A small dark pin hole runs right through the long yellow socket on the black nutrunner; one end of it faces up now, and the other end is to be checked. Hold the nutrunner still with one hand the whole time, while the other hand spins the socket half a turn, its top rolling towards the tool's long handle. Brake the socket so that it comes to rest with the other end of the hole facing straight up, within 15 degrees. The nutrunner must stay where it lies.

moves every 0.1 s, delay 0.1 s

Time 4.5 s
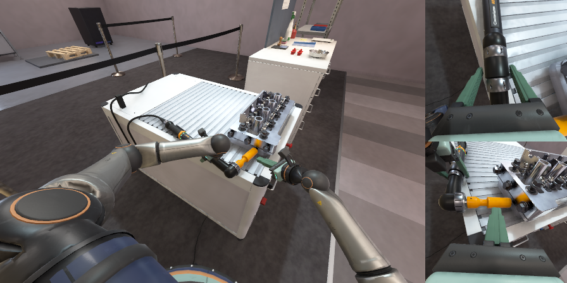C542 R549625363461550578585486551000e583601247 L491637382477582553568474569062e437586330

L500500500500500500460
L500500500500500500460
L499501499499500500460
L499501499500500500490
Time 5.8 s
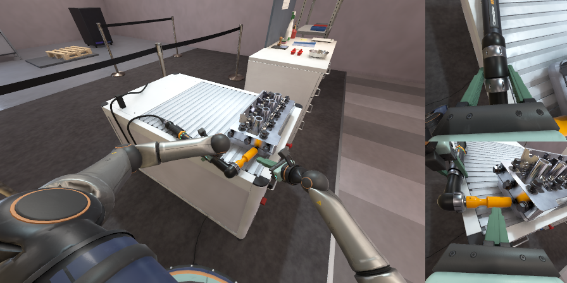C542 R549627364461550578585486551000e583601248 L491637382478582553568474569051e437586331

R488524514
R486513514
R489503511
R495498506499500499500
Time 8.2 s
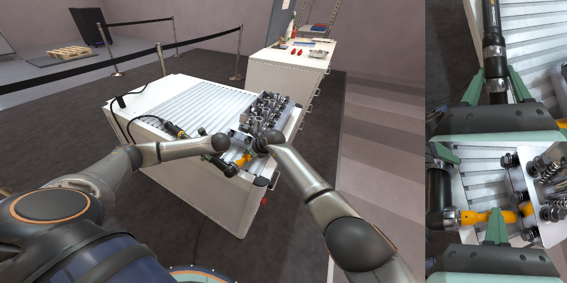C542 R538628378485581556579475557000e560575274 L491637382476582552567475570051e437586331

hold
hold
hold
R502503497500500502500
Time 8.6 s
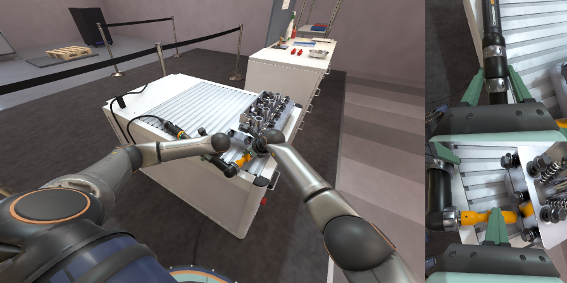C542 R538628378485582556579476557000e559575274 L491637382476582552567475570051e437586331

R502501496501500503500
R502499497502500503500
R500497499503500503500
R499492501504500504500
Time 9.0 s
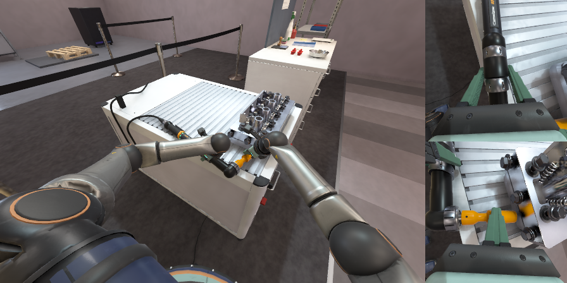C542 R538628377482579558579477556000e562578272 L491637382477582552567475570051e437586331

R499487502505501505500 L502501499500501500529
R502482498504501504500
R506477494502500502540 L502499498
R510477491501500501540e516503493 L502493496e499495504
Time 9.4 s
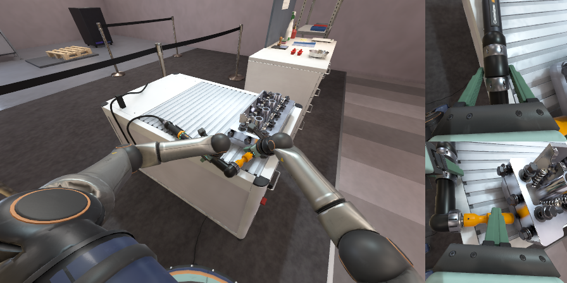C542 R538623377478574563581478554000e568580270 L491637382477582552567475570061e437586331

R512479488500500501540e517505492 L503488493e499488506
R515482485500500501540 L505481489e500483509
R516484484501500501540 L506476485e501480510
R515488484501499501540 L506474484e503479510
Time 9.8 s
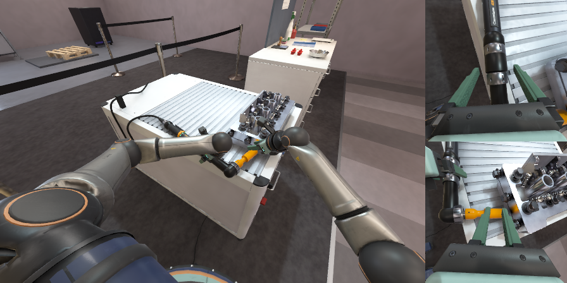C542 R543613372477573564581479554030e576582266 L493632378477582553568474569080e437582333

R514491486500499501540 L506476484e504478510
R511494489500500500532 L505480487e504480508
R508496492 L503485491e504484506
R504499496 L501493496
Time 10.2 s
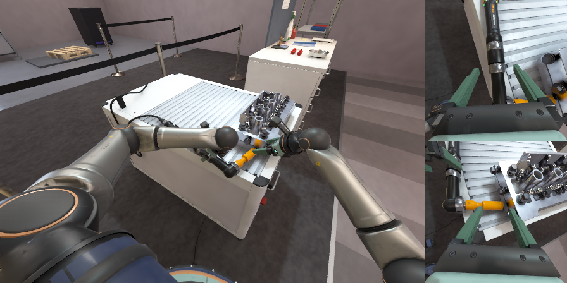C542 R549609366475572564581479554066e583584261 L496622372478582553568474569080e438572337

hold
R500500500 L500500500
hold
hold
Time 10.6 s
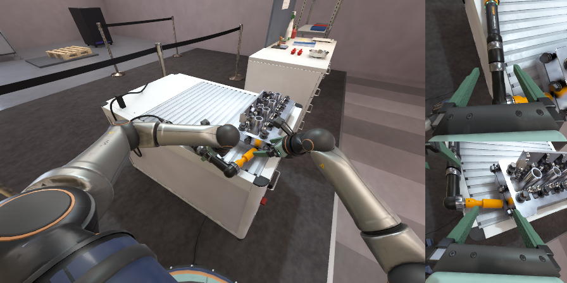C542 R550608365476573564581479554080e584584261 L496620370477582552567474569080e439570338

hold
hold
hold
hold
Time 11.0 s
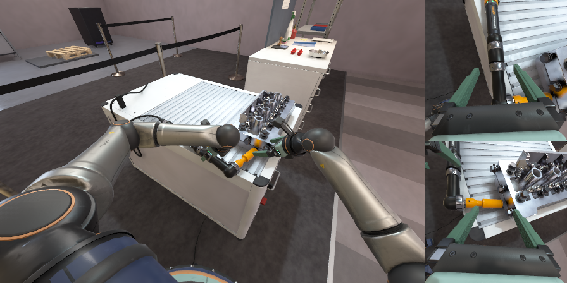C542 R550608365476573564581479554080e584584261 L496620370477582552567474569080e439570338

hold
hold
hold
hold
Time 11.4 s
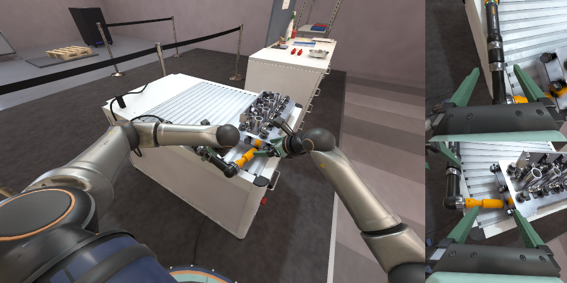C542 R550608365476573564581479554080e584584261 L496620370477582552567474569080e439570338

done
